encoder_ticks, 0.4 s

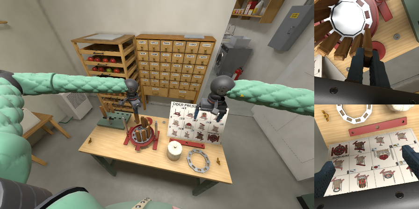R joints 86 56 -88 132 -93 91 -103, 568 -190 353, 0 0 -100, 0 100 0, 110. L joints 91 58 -105 123 83 -78 20, 634 255 263, 0 0 -100, 71 70 0, 11. Torso joints 836. Camera 146 15 801, 73 13 -67, 17 -99 0
3028,2680,1046,3553,991,3078,874,110,3087,2711,858,3446,2991,1161,2275,11,836

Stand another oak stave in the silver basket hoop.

3028,2680,1046,3554,991,3078,874,110,3047,2699,839,3432,2943,1194,2197,0,835
